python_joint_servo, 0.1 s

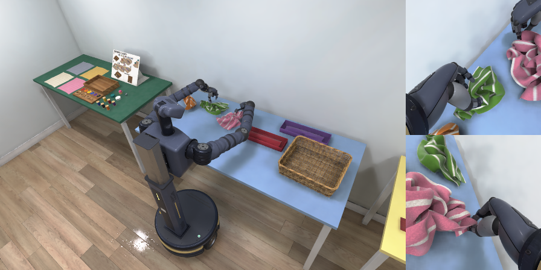R joints 76 17 -67 41 89 -47 -40, 777 -106 46, 23 6 -97, 61 77 19, 0, tips 15 39 126, 16 53 126, 6 45 63, -10 43 56, -22 42 51. L joints 79 26 -60 71 57 -75 24, 707 140 138, 0 0 -100, -97 26 0, 27, tips 15 -18 125, 15 -76 125, 6 -43 74, -10 -40 66, -22 -39 59. Torso joints 584. Base. Camera -640 -870 1336, 55 48 -69, 58 -81 -10
right.servo_j([1.324, 0.294, -1.163, 0.723, 1.546, -0.827, -0.706])
right.gripper.move(0.000)
right.move_thumb(0.015, 0.039, 0.126)
right.move_index(0.016, 0.053, 0.126)
right.move_middle(0.006, 0.045, 0.063)
right.move_ring(-0.010, 0.043, 0.056)
right.move_little(-0.022, 0.042, 0.051)
left.servo_j([1.374, 0.456, -1.052, 1.247, 0.991, -1.315, 0.416])
left.gripper.move(0.027)
left.move_thumb(0.015, -0.018, 0.125)
left.move_index(0.015, -0.076, 0.125)
left.move_middle(0.006, -0.043, 0.074)
left.move_ring(-0.010, -0.040, 0.066)
left.move_little(-0.022, -0.039, 0.059)
torso.move(0.584)
base.move(0.000, 0.000, 0.000)

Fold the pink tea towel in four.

right.servo_j([1.367, 0.312, -1.169, 0.739, 1.528, -0.889, -0.586])
right.move_thumb(0.016, 0.054, 0.121)
right.move_index(0.018, 0.039, 0.121)
right.move_middle(0.006, 0.044, 0.063)
right.move_ring(-0.011, 0.043, 0.055)
right.move_little(-0.021, 0.041, 0.051)
left.move_index(0.015, -0.076, 0.126)
left.move_ring(-0.010, -0.040, 0.065)
